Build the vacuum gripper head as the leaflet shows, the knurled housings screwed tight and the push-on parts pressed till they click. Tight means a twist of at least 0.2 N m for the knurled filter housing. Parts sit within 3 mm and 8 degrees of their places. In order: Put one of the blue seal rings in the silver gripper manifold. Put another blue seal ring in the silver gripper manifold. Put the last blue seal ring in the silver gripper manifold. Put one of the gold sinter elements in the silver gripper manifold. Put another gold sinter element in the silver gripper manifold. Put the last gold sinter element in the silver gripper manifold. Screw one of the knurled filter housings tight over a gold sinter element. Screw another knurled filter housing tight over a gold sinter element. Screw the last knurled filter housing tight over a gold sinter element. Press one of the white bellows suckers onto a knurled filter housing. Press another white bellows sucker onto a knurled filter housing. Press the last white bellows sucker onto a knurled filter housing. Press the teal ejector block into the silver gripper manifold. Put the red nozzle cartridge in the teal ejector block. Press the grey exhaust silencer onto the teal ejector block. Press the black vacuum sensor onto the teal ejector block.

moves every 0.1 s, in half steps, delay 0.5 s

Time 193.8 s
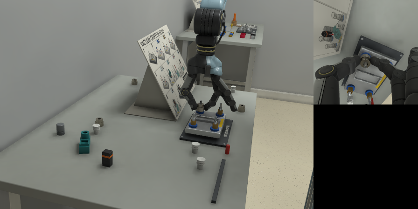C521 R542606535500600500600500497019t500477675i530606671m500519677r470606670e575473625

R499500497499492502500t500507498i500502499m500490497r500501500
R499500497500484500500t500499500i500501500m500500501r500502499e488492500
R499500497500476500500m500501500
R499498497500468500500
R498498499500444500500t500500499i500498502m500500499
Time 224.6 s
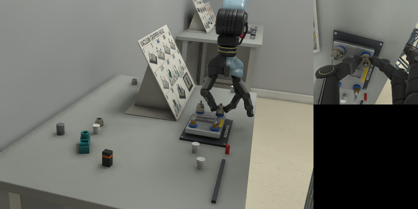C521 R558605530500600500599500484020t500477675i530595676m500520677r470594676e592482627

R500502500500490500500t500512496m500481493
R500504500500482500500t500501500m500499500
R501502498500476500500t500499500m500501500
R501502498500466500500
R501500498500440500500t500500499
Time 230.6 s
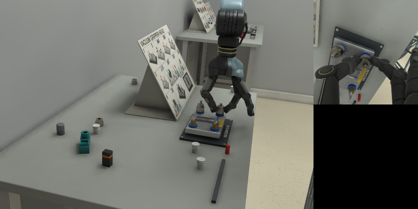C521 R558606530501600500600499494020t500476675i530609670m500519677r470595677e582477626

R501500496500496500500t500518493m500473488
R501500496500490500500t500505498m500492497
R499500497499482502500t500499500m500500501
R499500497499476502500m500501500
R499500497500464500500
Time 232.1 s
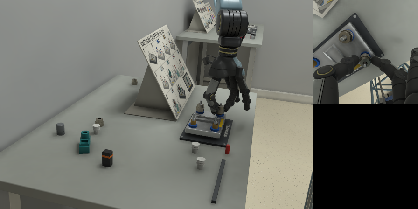C521 R558606530500600500577500563026t500473675i530609670m500523678r470595677e559464621

R500500500501400498500
R500500500501400498500
R500500500501402498500
R498500499501402498500
R498500499500400500500e435484381
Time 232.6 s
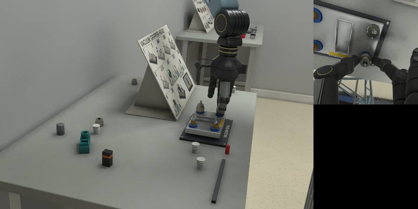C521 R558606530499600500510500599027t500473675i530611669m500523678r470599674e528450601

R498498499500398500500
R500498500501398498500
R501500498503396499500
R501500498502402501500
R503500499500424500500
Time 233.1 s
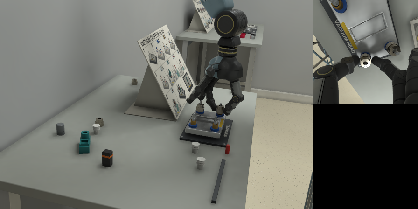C521 R558606530500600499422500562027t500474675i530609670m500524678r470604672e504442570

R501500503501450498500
R499500502503476499500
R498500499i500506496r500504498
R500500500500500500500i500509493m500501500r500508495
Ri500506496
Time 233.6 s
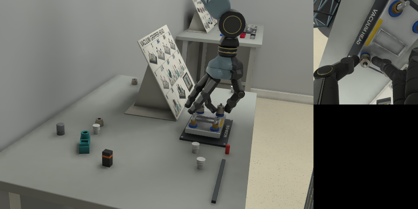C521 R558605530500600499403499476027t500473675i530609670m500524678r470604672e492442536

Ri500506495
R501500498500502500500t500501500i500512490m500498500r500514489
R501500498500504500500t500504500m500496500
R500500500500510500500m500496500
R499500502500520500500t500499500m500496500
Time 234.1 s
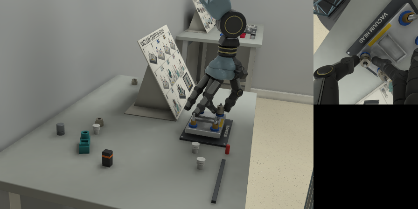C521 R558606530500600500408500460027t500474675i530612667m500524678r470610669e490443526

R500500500500536500500t500505498i500499500m500491497r500499500
R500500500500566500500t500515494i500496503m500477490r500495504
R501500503500592500500t500525489i500493506m500465482r500493506
R501498503500604500500t500526489i500492506m500464481r500492506
R501498503500604500500i500492506r500492506
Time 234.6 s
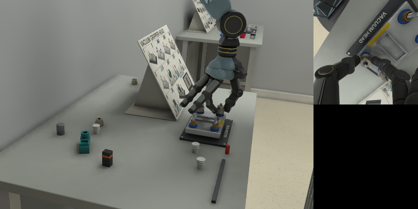C521 R558606530500600500406500465024t500475676i530624657m500522678r470624658e490443528

R502498501500602500500i500492506m500464482r500492506
R502498501499602502500i500492505r500492505
R502498501497600501500i500492505r500492505
R502498501497600501500i500492505r500492505
R502498501499600502500i500492505r500492505
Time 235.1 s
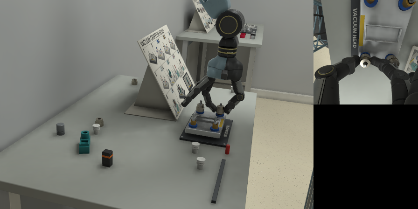C521 R558606530500600500406500535020t500477675i530616664m500520677r470616664e496441551

R502498501500598500500i500492505r500492504
R502498501500596500500
R502498501499594502500r500496502
R503498499499594502500i500499500r500497501
R503500499499596502500e631560584
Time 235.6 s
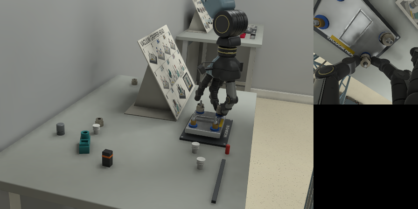C521 R558606530500600500471500596020t500477675i530605671m500520677r470604672e513445585

R503498499499596502500
R503498499499596502500i500498501
R501500498499594502500
R501500498500592500500e641574538
R501498498500586500500
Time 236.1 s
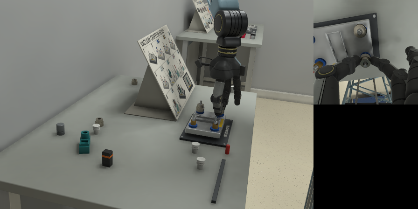C521 R558606530500600500555500584020t500477675i530598675m500519677r470596676e540455610

R501498498502582501500
R501500498501562503500e570540503
R501498498501530503500
hold
R501498498500498500500
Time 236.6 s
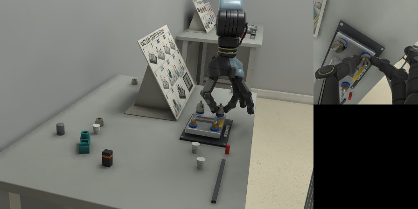C521 R558606530501600500599499513019t500477675i530596676m500519677r470595676e575472625

hold
hold
R501500498500492500500t500513495m500481492
R501500498500484500500t500499500m500499500
R500500500500476500500m500501500
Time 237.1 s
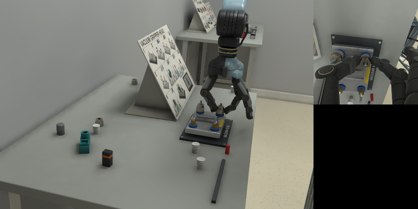C521 R558606530500600500597500477020t500477675i530596676m500519677r470595676e591481627

R500498500500468500500
R500498500500444500500t500500499
R500500500500418500500m500500499
R498500499500406500500t500500499m500501500
R498500499500404500500
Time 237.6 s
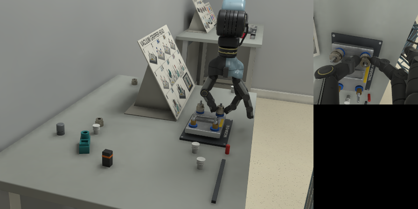C521 R558606530500600500598500482021t500475675i530596676m500520677r470595676e588480626

R499498502500404500500e370432446
R499498502500404500500
R499498502499406497500m500499500
R500498500499406497500t500500501i500502499r500502499
R500500500501404498500
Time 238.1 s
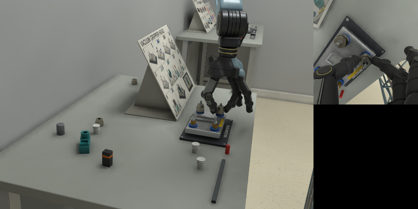C521 R558606530499600500589500546025t500474675i530596676m500522677r470595676e564467622

R500500500500402500500
R497500501500402500500t500502500
R500500500501402498500
R500500500501402498500
R498500499501400498500
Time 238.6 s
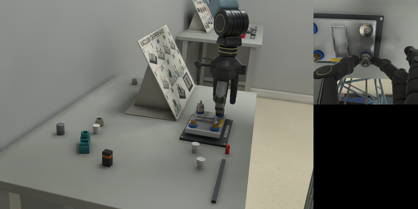C521 R558606530500600500522500598026t500473675i530596676m500523678r470596676e532452605

R498498499500398500500
R498498499502396501500
R501500498503396499500
R500500500503396499500
R500500500501400498500
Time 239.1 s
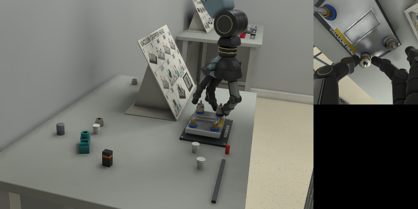C521 R558606530500600499437500578025t500474675i530597675m500523678r470596675e507443576

R502500501500420500500t500502499
R500500500500446500500
R500500500502474501500
Rm500500499
R500500500
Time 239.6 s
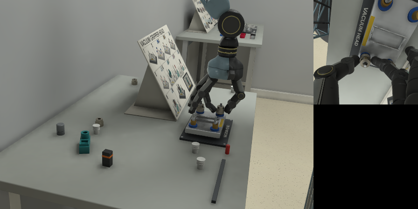C521 R558606530500600499400500494025t500474675i530597675m500522678r470596675e493442541

hold
Rt500498501i500527481m500500501r500528482
R500500500500504500500m500498501
R500500500500510500500m500497501
R500500500500520500500i500508494m500496500
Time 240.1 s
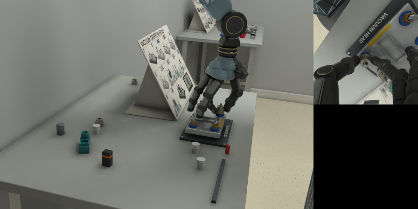C521 R558606530500600500408499460024t500475675i530597675m500522678r470596675e490444523

R500500500500532500500m500499500
R501500503498562499500t500510497i500498502m500486494r500498502
R501500503498588499500t500520493i500493506m500472487r500493506
R499500504500602500500t500526489i500493506m500462480
R501498503500606500500i500492506m500463481r500492506
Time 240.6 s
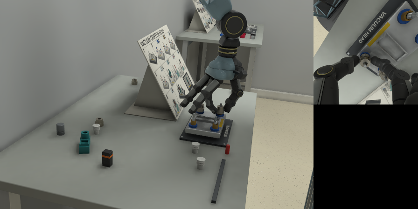C521 R558606530500600500406500465025t500473676i530623658m500521678r470623658e490443524

R502498504500606500500t500525489i500492506r500492506
R502498504498602499500i500492506m500463481r500492506
R503498502497600501500i500492505r500492505
R503498502499602502500i500492505r500492505
R504498501500600500500i500492505r500493504
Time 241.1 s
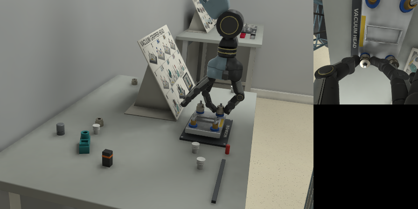C521 R558606530500600500405500532020t500476675i530619662m500519677r470618663e494441547

R504500501498598499500i500492505r500493504
R504498501497596501500i500492504
R506498499499598502500i500495502r500495502
R504498498500598500500
R504498498500596500500i500497501r500497501e627554591
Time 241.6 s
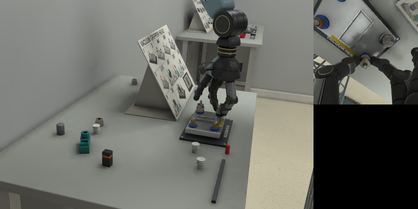C521 R557606530500600500460500592020t500476675i530607670m500519677r470607670e511444582

R505498496499596502500r500496501
R505498496499596502500
R503498495499596502500
R503498495499596502500
R502498494499596502500
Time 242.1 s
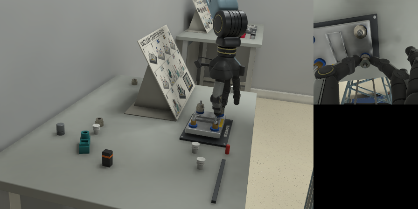C521 R558606530501600500553499585020t500476675i530597675m500519677r470598675e537454608

R502500494499592502500
R499498494499562502500
R499498494
R499500494500504500500
hold
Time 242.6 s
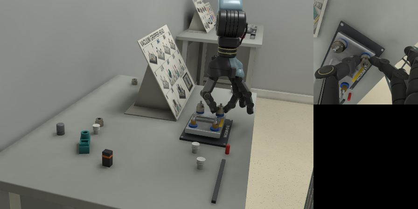C521 R558606531500600500599500514020t500476675i530595676m500519677r470594676e571471624

hold
R499500494501490503500t500520492m500469485
R499500494499482502500t500508498m500488496
R499498494500476500500t500499500m500500501
R499498497500468500500m500501500e459478497
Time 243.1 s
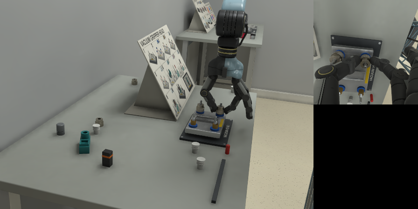C521 R558606530501600500597499477019t500476675i530595676m500519677r470594676e590481627

R499498497500440500500
R500500500500414500500t500500499m500500499
R497500501500404500500t500499500i500504498m500502500r500504498
R500500500500404500500t500499500
R502498501500404500500
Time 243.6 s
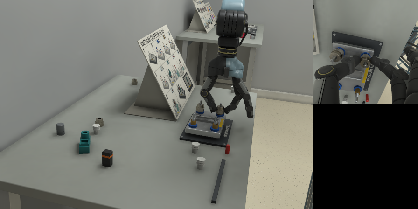C521 R558606530500600500599500489023t500475675i530595676m500521678r470594676e586479627

R500498500498404499500i500504498m500501500r500505498
R497500501499404497500i500505498r500505498
R499500502501404498500t500501500i500506497r500506497
R500498500500404500500i500513492m500501500r500513493e395456409
R500498500500404500500i500515490r500516490
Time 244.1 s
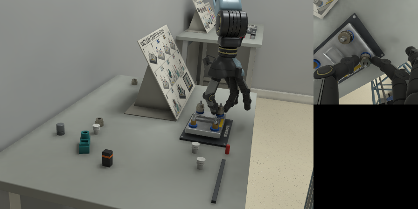C521 R558606530499600500579500562026t500473675i530598674m500523678r470597674e558464620

R500500500501402498500t500500501i500513491m500501500r500513491
R498500499501402498500r500508494
R498500499501400498500
R500500500501400498500i500503498r500503498
R500500500500398500500i500503498r500502498
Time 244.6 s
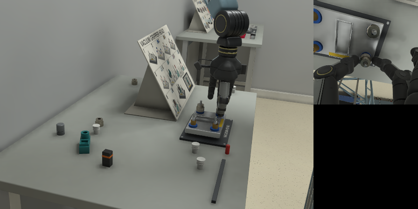C521 R558606530499600500502500600028t500473675i530609668m500524678r470609669e526450599

R498498499500396500500i500503497r500503498
R501498498501396498500
R501500498503396499500i500502498
R501500498502402501500i500505496
R500500500500424500500i500505496
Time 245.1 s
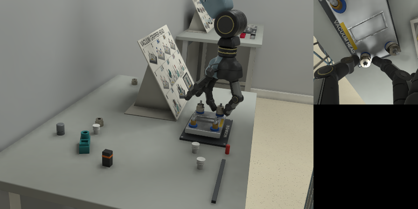C521 R558606530500600499422500563029t500473676i530621660m500525678r470621660e503442569

R500500500500450500500i500504496r500501499
R501500503502476501500i500501499
Ri500502498
R500500500
hold
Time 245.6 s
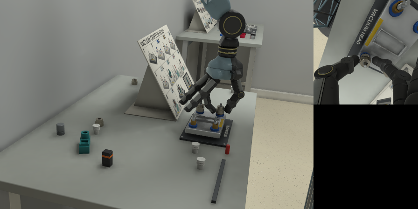C521 R558606530500600499403500476029t500473676i530622659m500525678r470623658e491442534

Rt500503500m500498500
R500500500501504498500t500506500m500495500
R500500500501510498500t500501500
R500500500500520500500m500495500
R500500500499536502500t500508497i500502498m500492497r500499501
